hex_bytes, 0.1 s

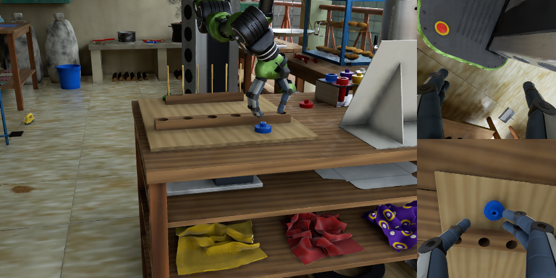R 167 308 1120, 0 100 0, -91 1 -41, 56, tips 0 -37 145, 12 36 147, -12 36 147. L 270 654 1979, -34 91 23, -76 -41 51, 126, tips 0 75 145, 12 -74 147, -12 -74 146. Base. Camera 1179, 0 33 94, 100 -1 0

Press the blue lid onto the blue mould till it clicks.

8048098068008008008CC800800800800800800800800800800800800800800800000800800800800800800800800800800800800
